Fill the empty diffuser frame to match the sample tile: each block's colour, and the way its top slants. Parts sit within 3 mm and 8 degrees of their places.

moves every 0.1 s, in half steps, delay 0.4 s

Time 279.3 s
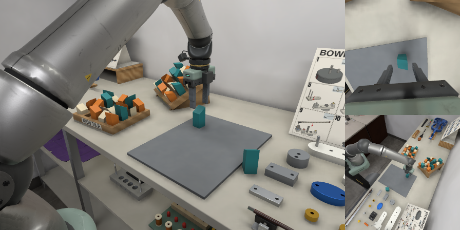C524 R521578448500600500573500568054e493485369

R500538500e511516505
R500528500e507512504
R499514502
hold
hold
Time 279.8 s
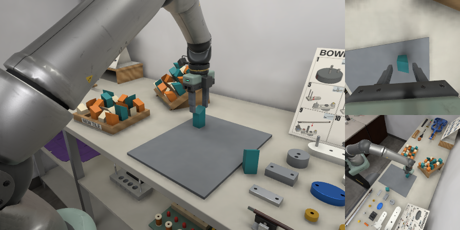C524 R521583448500600499574500568054e494487370

R500500500500500500460
R500500500500500500460
R500500500500500500460
R500500500500500500490
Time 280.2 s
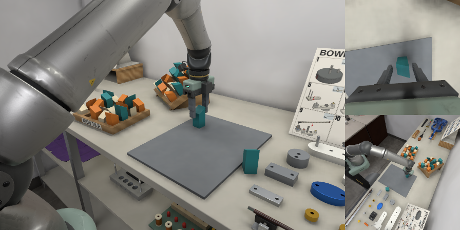C524 R521586448500600500573500568054e495489371

R500490500500500500490
R497468501500498500490
R488444504
R468426514500496500500
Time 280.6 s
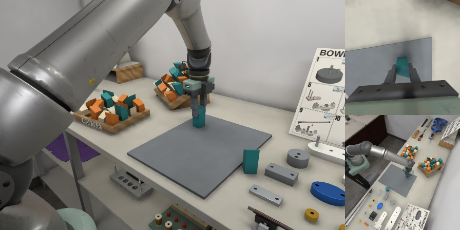C524 R521587448500600500574500568031e495489371

R447424522500494500500
R428434529500494500500
R418448534500494500500
R411462539500494500500
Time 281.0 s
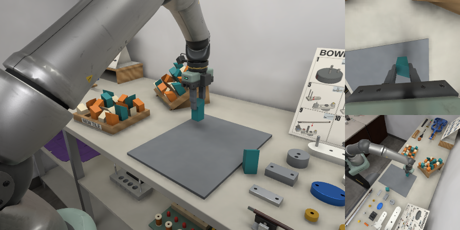C524 R519578448500600500573500569031e493486369

R406472539500494500500
R403480539500496500500
R402484541500496500500
R402490541499494502500
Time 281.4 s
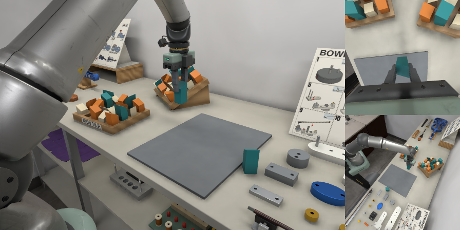C524 R503564455500600500569500572031e485480370

R402494541500494500500
R402498541500494500500
R403502539502494501500
R403508539502494501500
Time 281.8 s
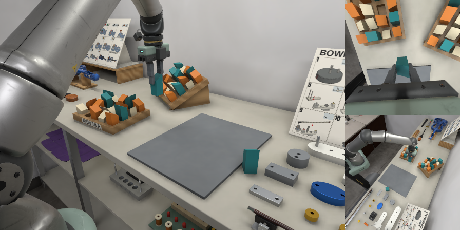C524 R481560464501600500566500575031e475480376

R403510539500494500500
R408516540500494500500
R421520534
R444518522500498500500
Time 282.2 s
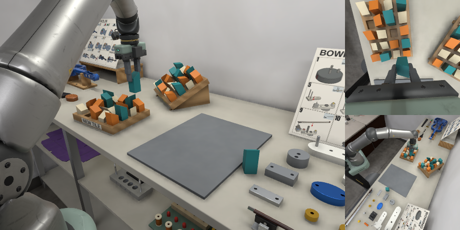C524 R459560473500600500563500578031e465484383

R466514514500498500500
R487508506
hold
hold
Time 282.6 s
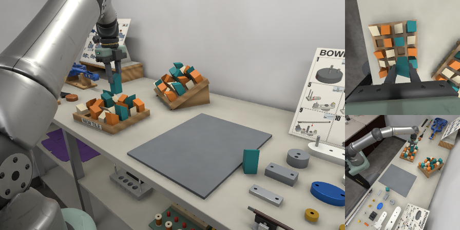C524 R441563481500600499560500580031e453493392

R500500500
R500502500
R500518500
R500538500e511512505
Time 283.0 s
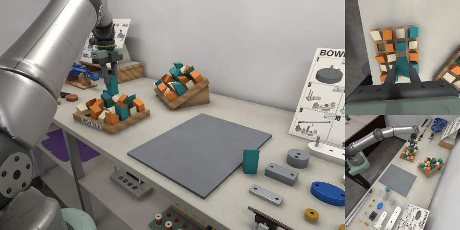C524 R438565482500600500560500580031e451496393

R500554500500498500500
R500562500
R500554500
R502538501
R503526499
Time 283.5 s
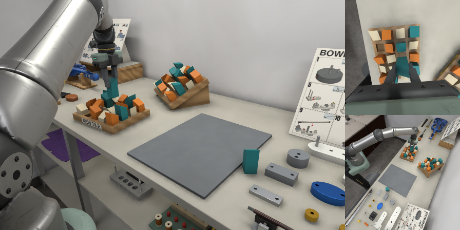C524 R438569482500600499560500580031e452498394

R500522500
R500518500
R500516500
R500510500
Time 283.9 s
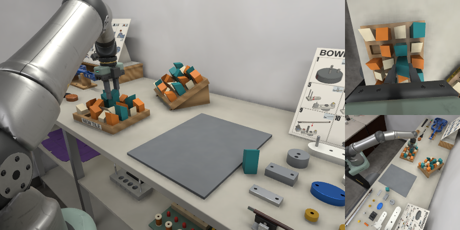C524 R438580482500600499559500581031e453501396

R500504500
hold
hold
R500502500500500500514
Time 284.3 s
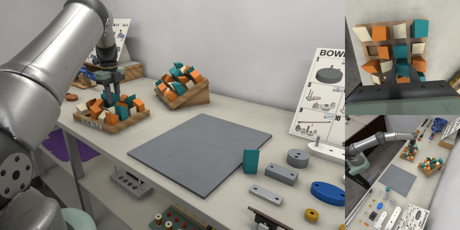C524 R438585482500600500559500581031e453503396

R500502500500500500505
hold
hold
R500494500
R500476500
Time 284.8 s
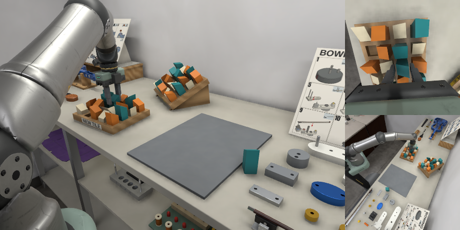C524 R438585482500600500559500581045e453503396

R501460498
R506456494500502500500
R520462482500508500500
R545472462500514500500
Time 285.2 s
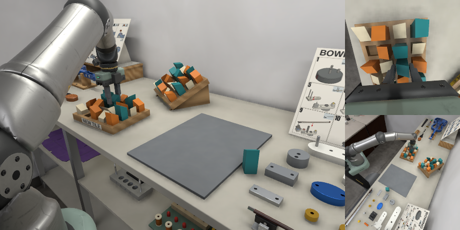C524 R438584482500600499559500581036e453503396

R566478442500518500518
R577484432500520500500
R579490429500520500500
R581494428500520500500
